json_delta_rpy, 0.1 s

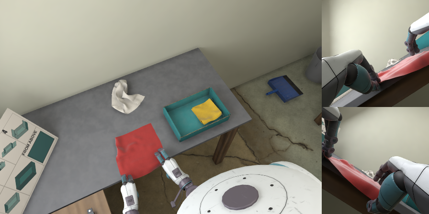R 525 -52 737, 76 4 -65, 65 2 76, 61, tips 22 17 153, 29 99 155, 6 98 154. L 520 134 753, 75 -18 -64, -62 15 -77, 0, tips 20 -48 155, 30 -63 155, 6 -62 155. Base. Camera 112 144 2007, 46 -24 -85, -51 -86 -4

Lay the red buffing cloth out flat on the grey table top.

{"right": {"position": {"x": -1.2, "y": 0.1, "z": 1.3}, "grip": 0.44, "thumb": {"thumb_x": 0.0, "thumb_y": 2.0, "thumb_z": 0.1}, "index": {"index_x": 0.0, "index_y": -1.6, "index_z": 0.0}, "middle": {"middle_x": 0.0, "middle_y": -1.7, "middle_z": 0.0}}}
